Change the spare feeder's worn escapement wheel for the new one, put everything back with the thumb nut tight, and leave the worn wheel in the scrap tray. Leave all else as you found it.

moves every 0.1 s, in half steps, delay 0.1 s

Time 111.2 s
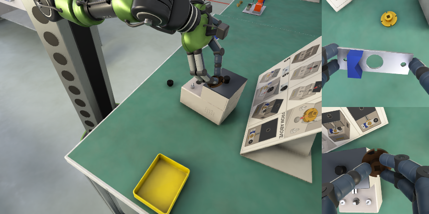C548 R535575347547585477432517429011t500486645i512514646m488513646e429545399 L551595431547580463415529455090t500553646i512446647m488446647e464545501

R442508381484512504500
R434518389487512510500
R427528394488512514500
R422540403491512515500
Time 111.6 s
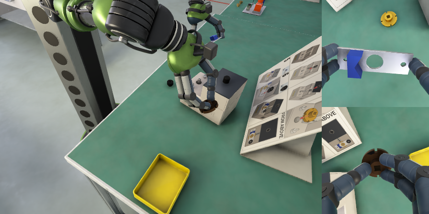C548 R526576326544583466427511432011t500486645i512514646m488513646e432545397 L551595430547580463415529455090t500553646i512446647m488446647e464545501

R419552410493512514500
R418566424494510511500
R423580435493510509500
R432594452493508505500
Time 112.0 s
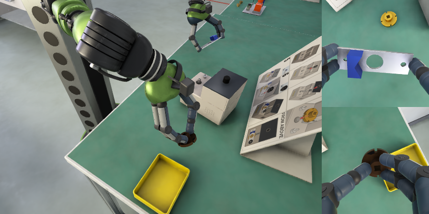C548 R512584309536584460423503437011t500486645i512514646m488513646e434545395 L551595430547580463415529455090t500553646i512446647m488446647e464545501

R447600468494508500500
R465590484494506496500
R480572493
R491546499497504497500
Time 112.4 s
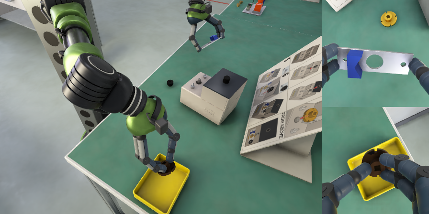C548 R502601302533583456420500440011t500486645i512514646m488513646e434545395 L551595430547580463415529455090t500553646i512446647m488446647e464545501

R496522502
hold
hold
hold
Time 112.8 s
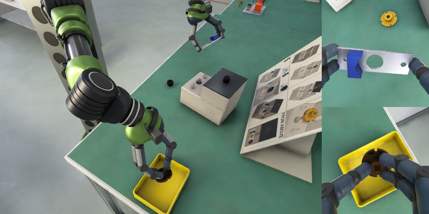C548 R502607302533582454419500441011t500486645i512514646m488513646e434545395 L551595430547580463415529455090t500553646i512446647m488446647e464545501

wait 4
R498508501
R496520500
R494536500
R494544500499500498500
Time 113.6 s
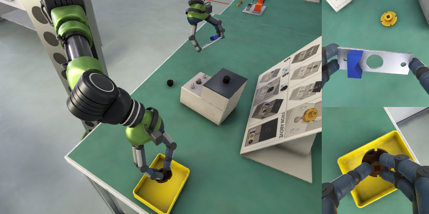C548 R501608302533582454419500441011t500486645i512514646m488513646e434545395 L551595430547580463415529455090t500553646i512446647m488446647e464545501

R496544502
R498538501
R498530501
R498524501
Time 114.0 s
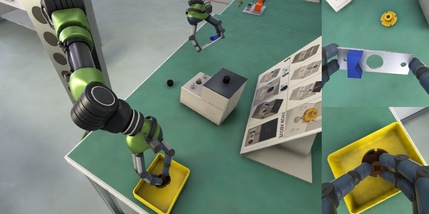C548 R501616301534582454419500441011t500486645i512514646m488513646e435545393 L551595430547580463415529455090t500553646i512446647m488446647e464545501

hold
R497506503
hold
hold
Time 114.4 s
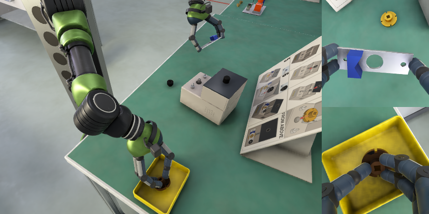C548 R501619301534582454419500441011t500486645i512514646m488513646e436545392 L551595430547580463415529455090t500553646i512446647m488446647e464545501

hold
Rt500506498i500494498m500493498
Rt500502499i500498499m500498499
Rt500499500i500501500m500501500
Rt500498500i500502500m500502500
Rt500497500i500503500m500503500
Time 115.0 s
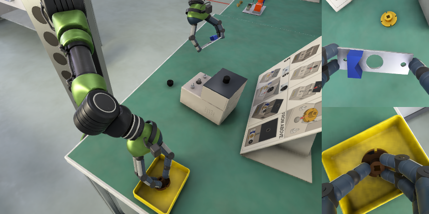C548 R501619301534582454419500441013t500485645i512515646m488514647e435545392 L551595430547580463415529455090t500553646i512446647m488446647e464545501

R499496503t500496500i500504500m500504500
Rt500494500i500506500m500506500
Rm500505500
hold
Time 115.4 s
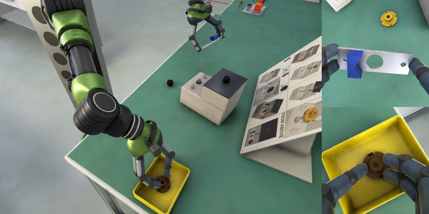C548 R501619301534582454419500441021t500480645i512519646m488518647e435545392 L551595430547580463415529455090t500553646i512446647m488446647e464545501

hold
hold
R498496501t500499501
R498492501
R498484501
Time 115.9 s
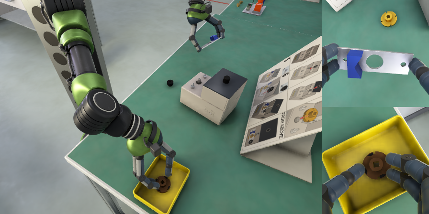C548 R501619301534582454419500441028t500477645i512522646m488522647e435545392 L551595430547580463415529455090t500553646i512446647m488446647e464545501

R499474503
R499464503
R501456502
R503442503501500502500
